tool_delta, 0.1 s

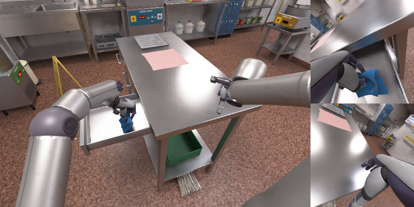R 295 461 496, -5 100 0, 40 2 92, 106, tips 16 -12 136, 28 115 137, 6 116 138, -18 116 134. L -147 626 541, -7 100 -6, -74 -9 -67, 0, tips 14 -41 135, 24 -64 137, 6 -32 79, -11 -28 71. Camera 1449, 0 69 73, 100 0 0

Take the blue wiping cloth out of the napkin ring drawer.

R498510495502507485500 L502508451502497504501t504489497i499513495m500500500r500500500
